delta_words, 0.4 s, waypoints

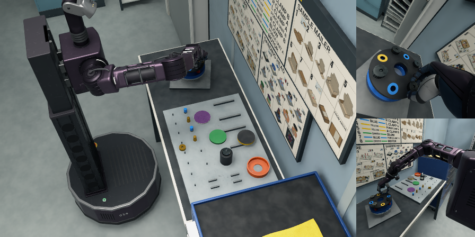R -4 1460 1487, 0 100 1, 31 -1 95, 21, tips 13 22 105, 20 55 105, 5 56 105, -8 34 55, -18 33 50. Base. Camera 1577, -5 78 62, 100 7 0

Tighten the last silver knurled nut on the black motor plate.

R left 1 down 3 near 1 cw 9 tipleft 1 close 18t501517494i499492497m500492496r500500498l500500498
